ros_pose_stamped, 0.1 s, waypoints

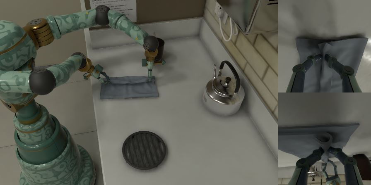R 309 254 25, 51 40 -76, -58 81 4, 2, tips 0 -4 98, 0 9 97. L 460 367 26, 12 -18 -98, 57 -80 22, 1, tips 0 4 97, 0 -8 97. Camera 899 -394 868, -37 57 -73, 84 54 0
right_pose: {position: {x: 0.3091, y: 0.2543, z: 0.0247}, orientation: {x: -0.282, y: 0.895, z: 0.124, w: 0.323}}
right_gripper: {position: 0.0015}
right_thumb: {thumb_x: 0.0000, thumb_y: -0.0039, thumb_z: 0.0977}
right_index: {index_x: 0.0000, index_y: 0.0086, index_z: 0.0969}
left_pose: {position: {x: 0.4597, y: 0.3674, z: 0.0256}, orientation: {x: 0.947, y: 0.302, z: 0.028, w: 0.106}}
left_gripper: {position: 0.0013}
left_thumb: {thumb_x: 0.0000, thumb_y: 0.0042, thumb_z: 0.0971}
left_index: {index_x: 0.0000, index_y: -0.0080, index_z: 0.0966}

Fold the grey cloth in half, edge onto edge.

right_pose: {position: {x: 0.3091, y: 0.2541, z: 0.0247}, orientation: {x: -0.283, y: 0.895, z: 0.123, w: 0.323}}
right_gripper: {position: 0.0003}
right_thumb: {thumb_x: 0.0000, thumb_y: -0.0054, thumb_z: 0.0952}
right_index: {index_x: 0.0000, index_y: 0.0070, index_z: 0.0949}
left_pose: {position: {x: 0.4599, y: 0.3673, z: 0.0260}, orientation: {x: 0.948, y: 0.302, z: 0.033, w: 0.098}}
left_gripper: {position: 0.0000}
left_thumb: {thumb_x: 0.0000, thumb_y: 0.0017, thumb_z: 0.0931}
left_index: {index_x: 0.0000, index_y: 0.0000, index_z: 0.0916}
